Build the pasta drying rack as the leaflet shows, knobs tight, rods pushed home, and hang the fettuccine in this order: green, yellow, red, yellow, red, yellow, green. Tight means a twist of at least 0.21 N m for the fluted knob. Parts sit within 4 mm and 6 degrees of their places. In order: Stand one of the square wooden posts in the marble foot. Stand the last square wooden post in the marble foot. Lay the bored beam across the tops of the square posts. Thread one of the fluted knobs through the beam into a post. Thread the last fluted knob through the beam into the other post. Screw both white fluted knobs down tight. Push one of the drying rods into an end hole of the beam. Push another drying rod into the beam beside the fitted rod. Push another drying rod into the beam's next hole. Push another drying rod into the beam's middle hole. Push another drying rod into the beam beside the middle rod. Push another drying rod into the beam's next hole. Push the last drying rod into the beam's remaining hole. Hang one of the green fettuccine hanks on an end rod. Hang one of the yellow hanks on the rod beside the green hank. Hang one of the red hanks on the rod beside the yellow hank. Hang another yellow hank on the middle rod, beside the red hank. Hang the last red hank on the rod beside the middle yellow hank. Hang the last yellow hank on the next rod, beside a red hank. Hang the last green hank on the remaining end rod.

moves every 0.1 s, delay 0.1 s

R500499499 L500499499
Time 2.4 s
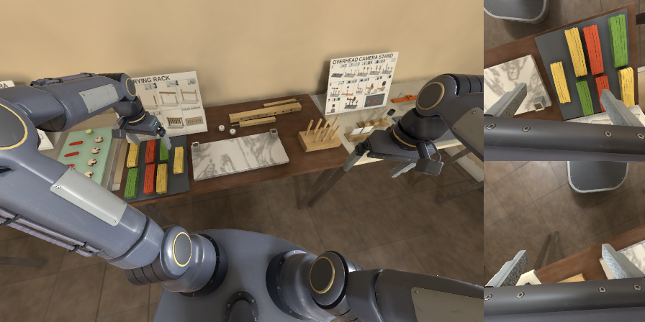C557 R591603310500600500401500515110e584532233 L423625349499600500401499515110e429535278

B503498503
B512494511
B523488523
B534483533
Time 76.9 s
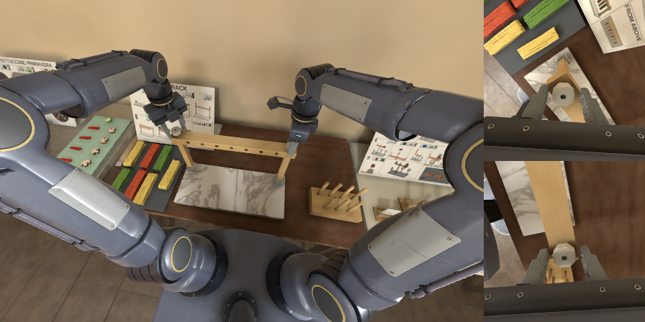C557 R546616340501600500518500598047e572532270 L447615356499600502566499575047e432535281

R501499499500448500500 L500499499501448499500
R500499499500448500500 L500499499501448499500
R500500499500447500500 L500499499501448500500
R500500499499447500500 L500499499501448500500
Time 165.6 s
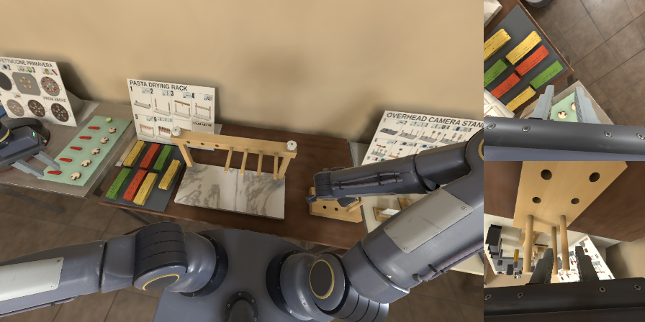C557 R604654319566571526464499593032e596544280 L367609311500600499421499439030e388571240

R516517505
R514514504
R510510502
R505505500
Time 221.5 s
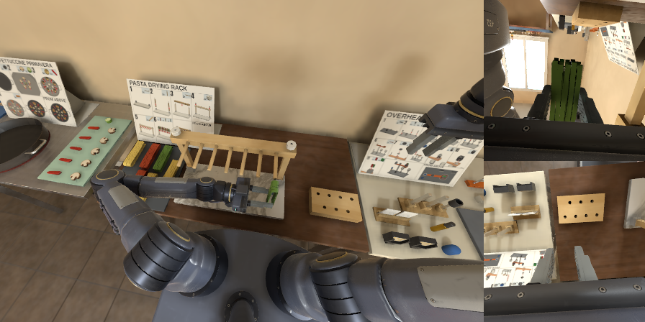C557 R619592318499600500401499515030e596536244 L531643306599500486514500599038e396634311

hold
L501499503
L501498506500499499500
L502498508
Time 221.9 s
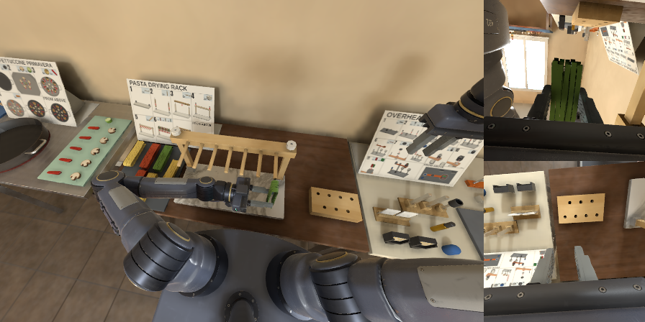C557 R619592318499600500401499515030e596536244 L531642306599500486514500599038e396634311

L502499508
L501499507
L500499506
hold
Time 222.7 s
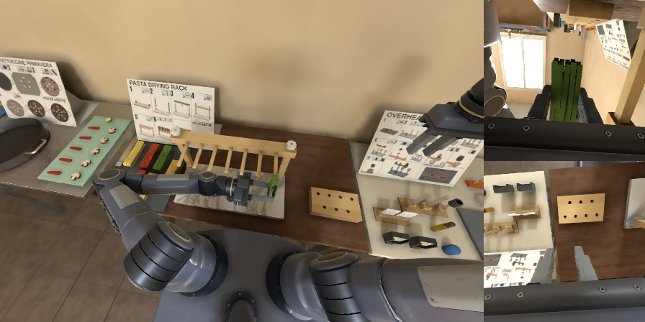C557 R619592318499600500401499515030e596536244 L532642311599500487513500599038e397634312

L502499514
L503499520
L503499523
L503499521
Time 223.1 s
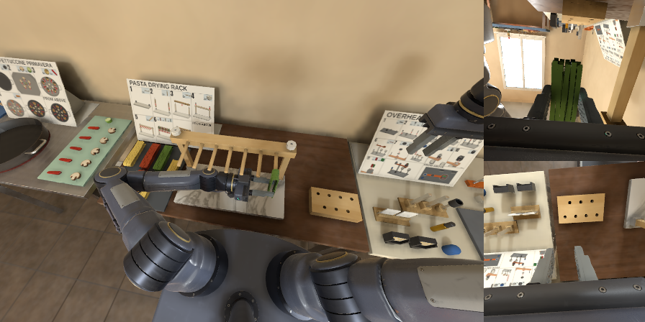C557 R619592318499600500401499515030e596536244 L533642317599500486514500599038e398632315

L502500516
L501501511
L501502508
L500503504
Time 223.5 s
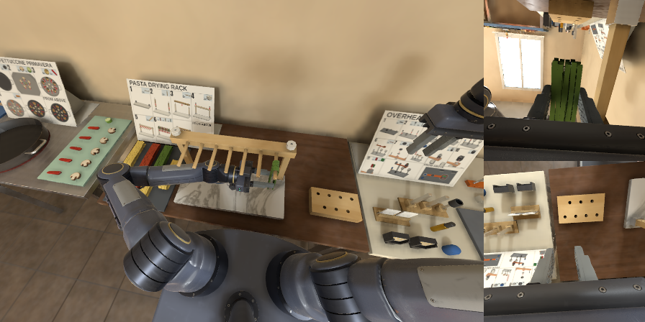C557 R619592318499600500401499515030e596536243 L534642325599500487513500599038e400631317

L500504501500500500520
hold
hold
hold
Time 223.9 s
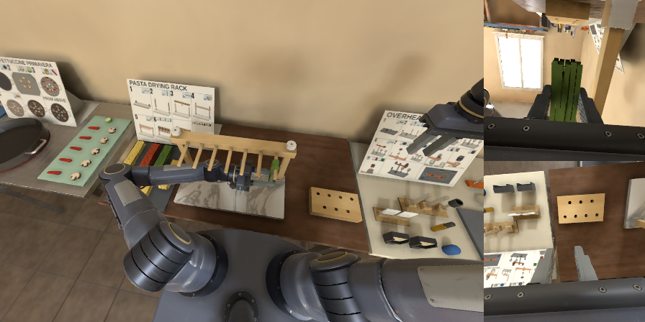C557 R619592318499600500401499515030e596536244 L534644326599499486514500599038e401632317

hold
hold
hold
hold
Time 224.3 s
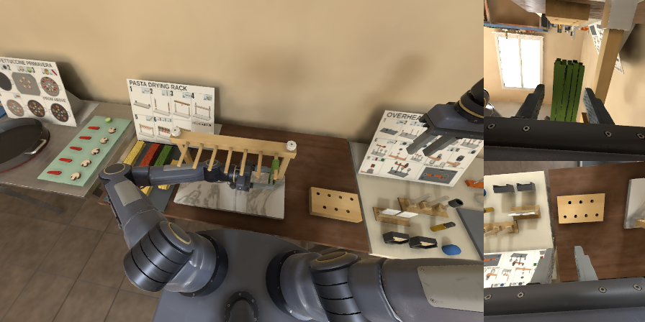C557 R619592318499600500401499515030e596536244 L534644326599500487513500599058e401632317

L491500498
L483500497
L477499499
L475499501
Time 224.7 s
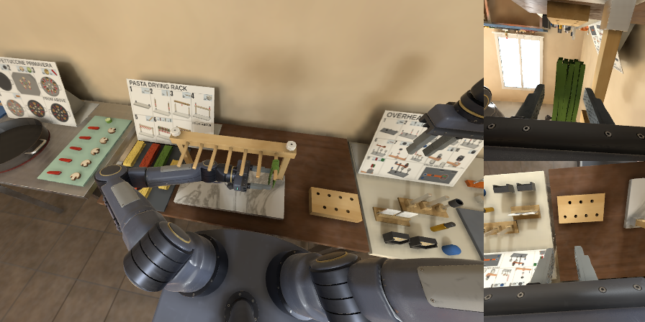C557 R619592318499600500401499515030e596536243 L531644325599500487513500599058e398631314

L474499500
L474500498501500500488
L475500492
L475499486
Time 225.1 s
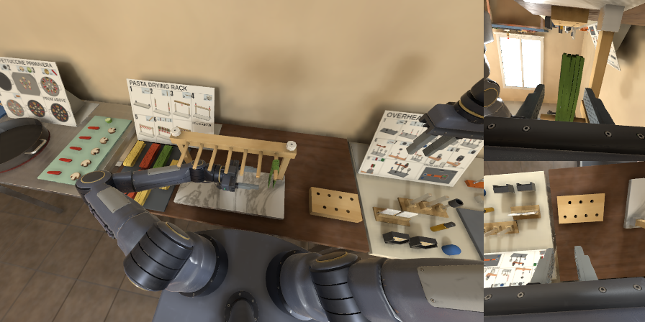C557 R619592318499600500401499515030e596536244 L520644325599500487513500599058e390627306

L465500486
L454501489
L448502493498501502500
L446503497495500506500
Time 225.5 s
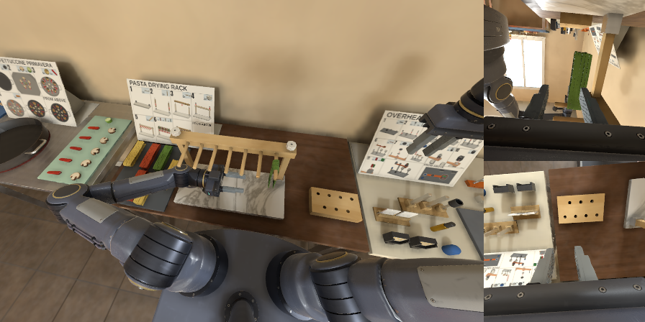C557 R619592318499600500401499515030e596536244 L504644320599500487513499599046e381622291

L446505499490499513500
L447506500486499520500
L450506501483497524500
L452507502482495526500
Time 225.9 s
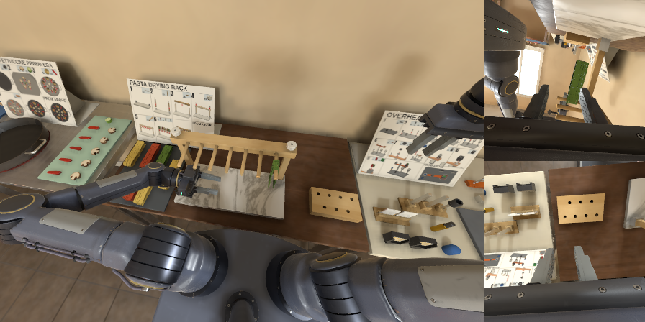C557 R619592318499600500401499515030e596536244 L481646319598516487510515598046e377600276

L455507502482493526500
L456507502483491526500
L458507502484489526500
L459506503485487526500
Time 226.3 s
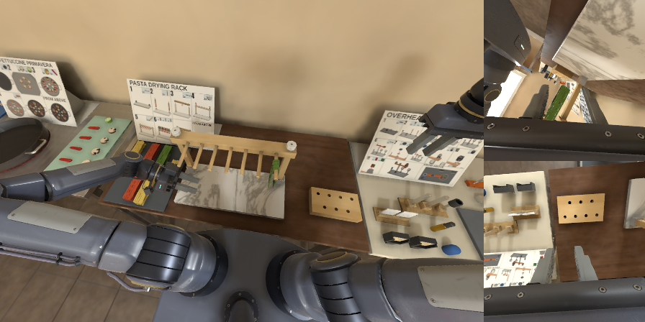C557 R619592318500600500401499515030e596536244 L461649320587548488489541591046e386571272

L460506503487486525500
L460506503488485525500
L459506503489483525500
L459506502491482524500
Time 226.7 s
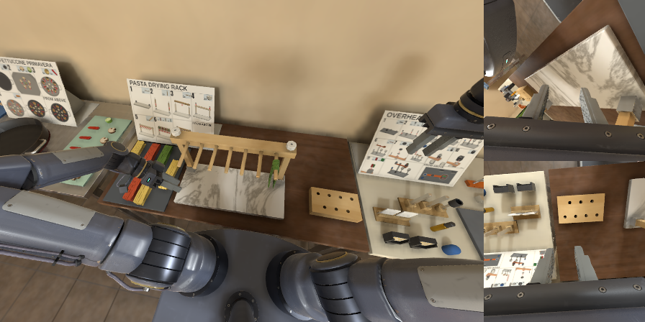C557 R619592318500600500401500515030e596536244 L443652321565576491453548574046e399553271

L456506503492481525500
L456505503494481524500
L454506503496479524500
L452507502498479523500
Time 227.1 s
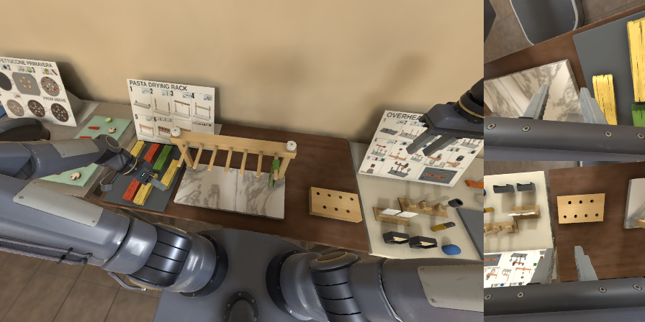C557 R619592318500600500401499515030e596536244 L424655322535593495420533550046e410544271

L450511502499480521500
L452515502500483518500
L466516502501488513500
L482514501501493508500
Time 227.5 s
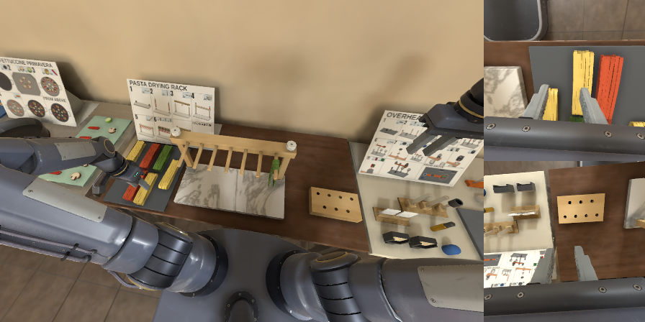C557 R619592318499600500401499515030e596536244 L403659323506600499403506524046e412543273

L494508499
L499503499
hold
hold
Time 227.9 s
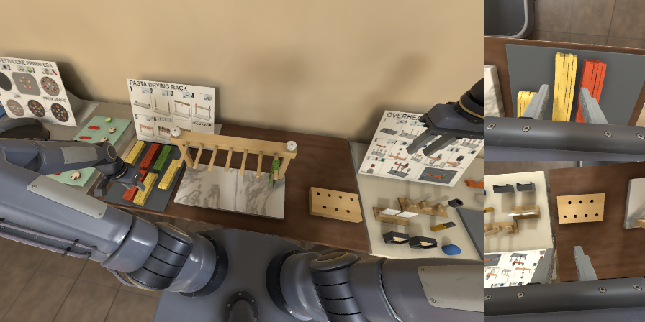C557 R619592318499600500401499515030e596536244 L398663324499600500402499517046e410545275

hold
hold
L501509499e492506502
L501519499
L500527499
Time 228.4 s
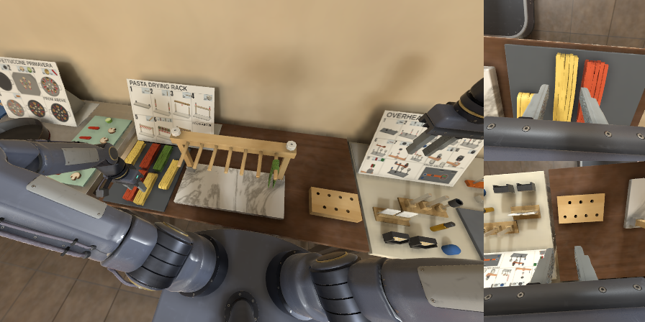C557 R619592318499600500401499515030e596536244 L399666324499600500402499518046e409546276

L500529500
L500524500
L501516499
L501507499
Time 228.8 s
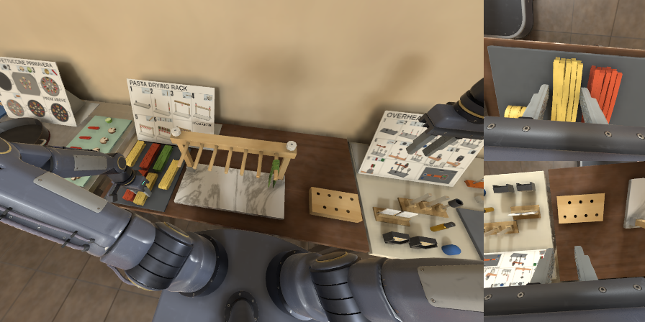C557 R619592318499600500401499515030e596536244 L399677324499600499402500518046e403553281

hold
hold
L499499499500500501488
hold
L500499499
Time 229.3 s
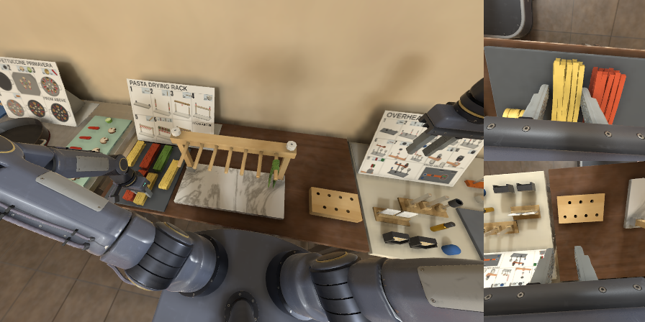C557 R619592318499600500401499515030e596536244 L399678324499600500402499518046e402554283

hold
hold
hold
L500498499
L500493499500500500495
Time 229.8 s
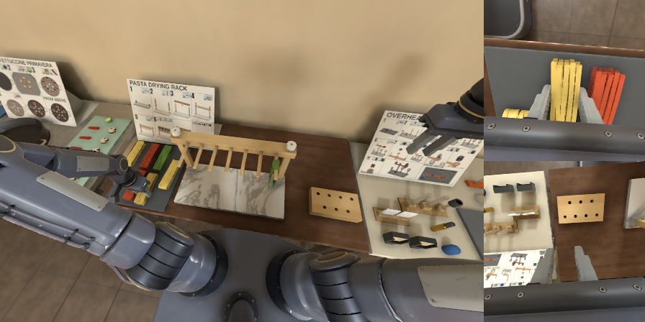C557 R619592318499600500401499515030e596536244 L399678324499600500402499518038e402553283

L500487499
L500480498
L500476498
L501480499
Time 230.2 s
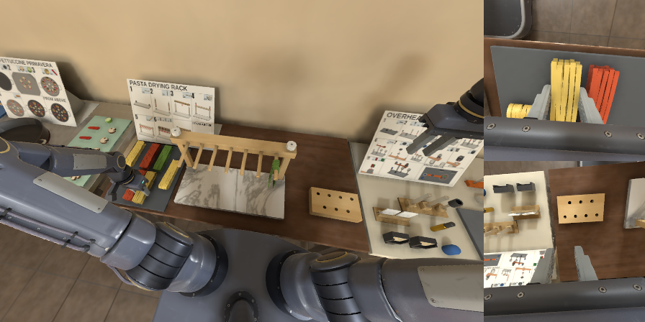C557 R619592318500600500401499515030e596536244 L399673324498600500402499518038e405550280

L501487500
L500493500
hold
hold
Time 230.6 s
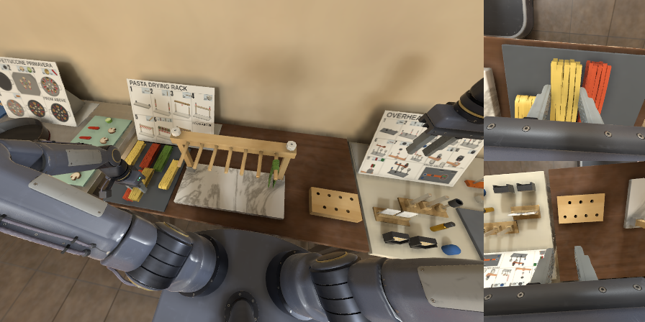C557 R619592318499600500401499515030e596536244 L399667324499600499402499518038e408547277

hold
L506492498500502497500
L515485496500505494500
L530482492500511489500
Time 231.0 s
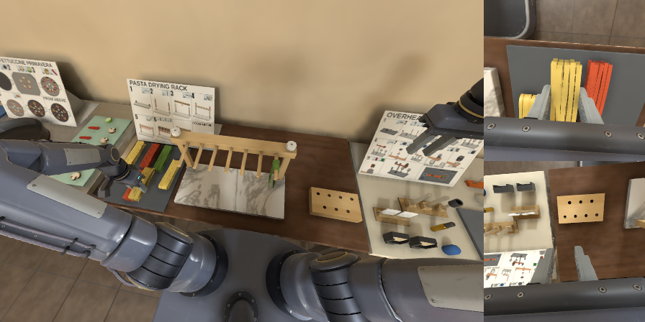C557 R619592318500600500401499515030e596536244 L401665324501600499402502520038e409546276

L545482489499516483500e505494485
L551485488500520479500e499498487
L550488488502521477500e495502491
L549489488504521475500e489506494
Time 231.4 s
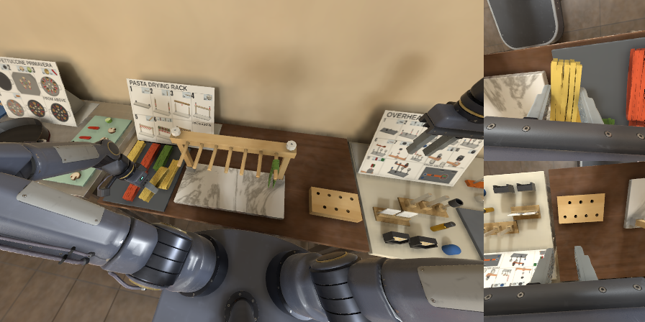C557 R619592318499600500401499515030e596536244 L419658320526597496413525543038e411543271

L547490489506521475500e484511495
L545491489508520475500
L543492489509519475500
L542492490510518474500
